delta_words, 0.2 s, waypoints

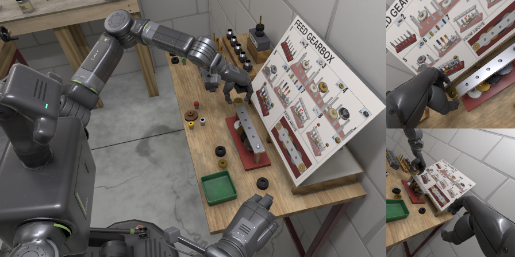R 75 616 272, 32 86 39, 55 -50 67, 51, tips 15 14 124, 23 79 126, 6 79 125, -10 40 66, -21 39 59. L 84 669 715, 0 100 0, -99 0 -14, 24, tips 15 -20 124, 15 -74 125, 6 -44 74, -10 -40 66, -21 -39 59. Base. Camera 782, -8 74 66, 99 10 0

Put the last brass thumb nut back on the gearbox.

R right 0 tipaway 0t500501500i500501499m500499500r500500500l500500499 L left 1 up 9 near 1 close 2t500499500i500501500m500500501r500500500l500500500 B500500500
